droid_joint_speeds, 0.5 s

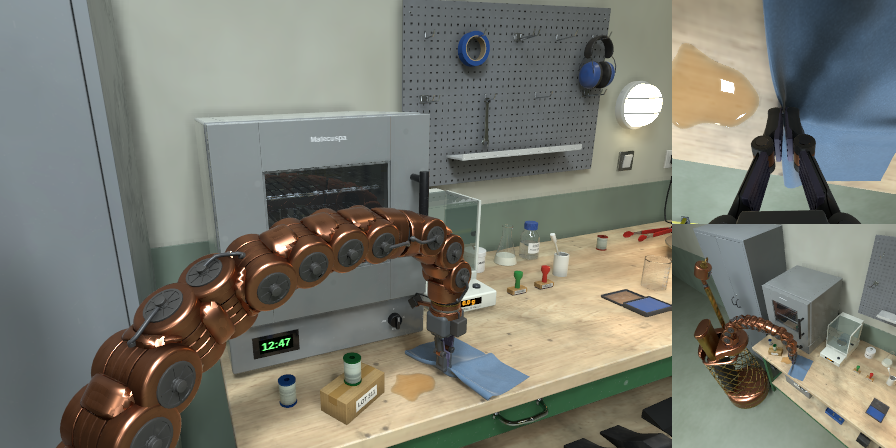R joints 6 21 14 9 -13 26 -92, 656 -296 31, 1 0 -100, 88 -47 1, 2. Torso joints 638. Camera -223 -458 612, 87 42 -27, 42 -91 -3

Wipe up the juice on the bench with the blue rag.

[0.01, -0.02, 0.01, 0.05, -0.04, -0.05, 0.03, 1.00, 0.000]
